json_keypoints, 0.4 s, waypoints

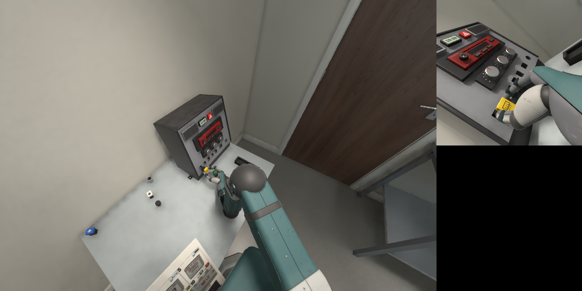R 277 564 100, -22 97 4, 98 22 1, 19, tips 16 31 124, 22 64 125, 4 65 125. Base. Head 42 48. Camera -2 226 789, 50 45 -74, 67 -74 0
{"arm": {"points": [303.8, 446.6, 95.4, 258.5, 559.3, 100.3, 296.2, 567.8, 100.5], "thumb": [15.9, 30.7, 123.9], "index": [22.0, 64.1, 125.3], "middle": [4.0, 64.8, 125.3]}, "base": [0.0, 0.0, 0.000], "head": [0.738, 0.837]}

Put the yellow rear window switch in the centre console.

{"arm": {"points": [302.9, 452.4, 105.8, 264.7, 566.7, 101.2, 288.0, 572.0, 101.1], "thumb": [18.3, 50.6, 117.0], "index": [20.9, 49.7, 120.6], "middle": [4.7, 58.0, 122.9]}}
